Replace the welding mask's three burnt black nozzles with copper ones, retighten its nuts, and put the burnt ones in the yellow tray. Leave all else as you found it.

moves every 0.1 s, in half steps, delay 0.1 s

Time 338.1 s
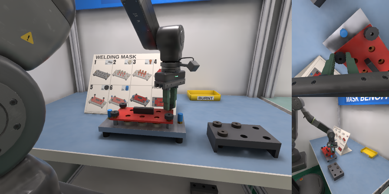C516 R522546376500600500427500431025e481418331

R499498497500600500500
R499500497500578500510
R499498497500546500500
hold
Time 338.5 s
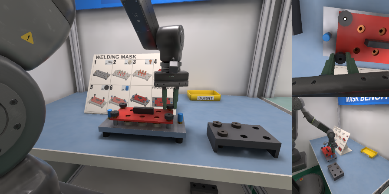C516 R522546376500600500400500498025e481418331

hold
hold
hold
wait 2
R498500499500470500500
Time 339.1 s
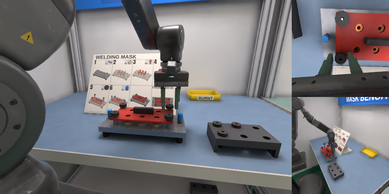C516 R522546376500600500400500506035e481418331

R498500499500438500500
R498498499500408500500
R499498497500390500500
R499498497500382500500
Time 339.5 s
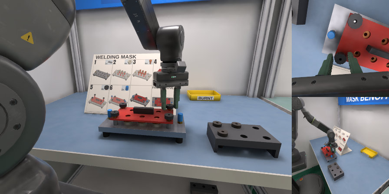C516 R522546376500600500403500476035e481418331

R499500497500380500500
R498498499500378500500
R498498499500378500500
R498498499500378500500
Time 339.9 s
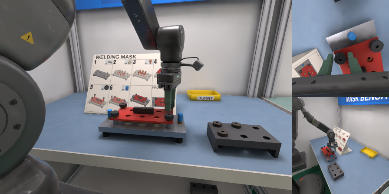C516 R522546376500600500467500406035e481418331

R499500497500380500500
R499498497500380500500
R498498499500378500500
R498498499500378500500
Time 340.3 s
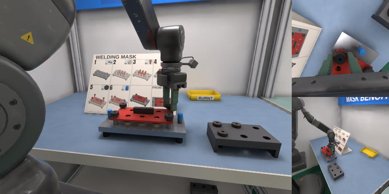C516 R522546376500600500552500415035e481418331

R498500499500380500500
R498500499500380500500
R498498499500378500500
R499498497500378500500
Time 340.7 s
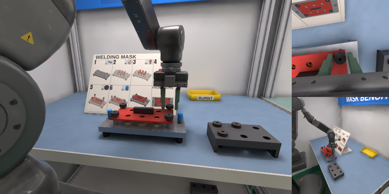C516 R522547376500600500599500487035e481418331

R499498497501380498500
R499498497501380498500
R498498499500378500500
R498498499500378500500
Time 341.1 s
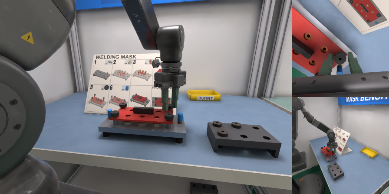C516 R522546376500600500572500569035e481418331

R498500499500380500500
R499498497500380500500
R498498499500382500500
R498498499500398500500
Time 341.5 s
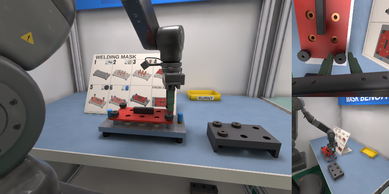C516 R522546376500600500491500600035e481418331

R498500499500422500465
R499500497500456500500
R499498497502484501500
hold
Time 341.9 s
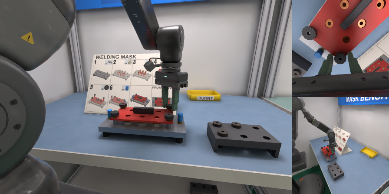C516 R522547376500600500440500580035e481418331

hold
hold
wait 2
R499498497500530500500
R499498497500562500500
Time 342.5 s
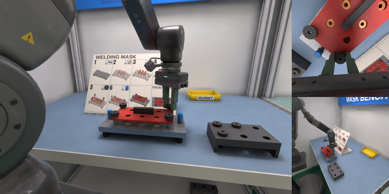C516 R522547376500600500439500579025e481418331

R499498497500592500500
R498498499500610500500
R498498499500618500500
R498498499500620500500
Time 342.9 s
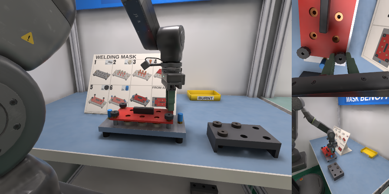C516 R522547376500600500505500600025e481418331

R498498499500622500500
R498498499500622500500
R498498499500622500500
R498498499500622500500
